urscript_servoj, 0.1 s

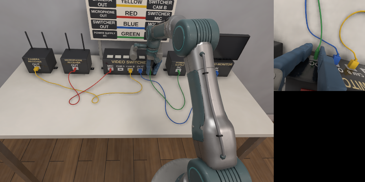R joints -30 43 74 0 62 10, 602 335 43, 1 0 -100, -35 94 0, 22. Torso joints 34. Base. Camera -204 184 637, 71 19 -68, 31 -95 5
servoj([-0.5308, 0.7515, 1.2952, 0.0000, 1.0831, 0.1707])
rq_move(193)
set_torso([0.034])
set_base([0.000, 0.000, 0.0000])

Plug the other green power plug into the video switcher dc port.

servoj([-0.5329, 0.7467, 1.2971, -0.0003, 1.0856, 0.1734])
set_base([0.000, 0.000, -0.0002])
